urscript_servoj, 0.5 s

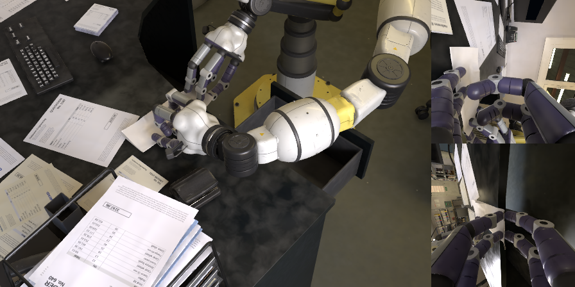R joints 141 5 -128 138 -109 83 151, 602 -184 738, 75 -33 -57, -53 23 -82, 0, tips 29 -9 236, 29 16 235, -29 13 235, -29 -11 236. L joints 89 5 -81 47 -21 73 -83, 792 -227 853, -39 -90 -18, -6 -17 98, 44, tips 29 -41 152, 29 -110 237, -29 -111 236, -29 -34 156. Torso joints 320. Camera 1645 353 1938, -56 -26 -78, -36 93 -6
servoj([2.4547, 0.0949, -2.2263, 2.4116, -1.9026, 1.4509, 2.6384]) # right
rq_move(255) # right
set_thumb([0.029, -0.009, 0.236]) # right
set_index([0.029, 0.016, 0.235]) # right
set_middle([-0.029, 0.013, 0.235]) # right
set_ring([-0.029, -0.011, 0.236]) # right
servoj([1.5500, 0.0835, -1.4111, 0.8194, -0.3711, 1.2662, -1.4505]) # left
rq_move(200) # left
set_thumb([0.029, -0.041, 0.152]) # left
set_index([0.029, -0.110, 0.237]) # left
set_middle([-0.029, -0.111, 0.236]) # left
set_ring([-0.029, -0.034, 0.156]) # left
set_torso([0.320])

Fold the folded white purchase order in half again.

servoj([2.4679, 0.1205, -2.2144, 2.4091, -1.8838, 1.4376, 2.6046]) # right
set_thumb([0.029, 0.006, 0.229]) # right
set_index([0.029, -0.004, 0.227]) # right
set_middle([-0.029, -0.005, 0.227]) # right
set_ring([-0.029, 0.010, 0.226]) # right
servoj([1.5484, 0.0820, -1.4126, 0.8165, -0.3738, 1.2671, -1.4539]) # left
rq_move(190) # left
set_index([0.029, -0.117, 0.235]) # left
set_middle([-0.029, -0.117, 0.235]) # left
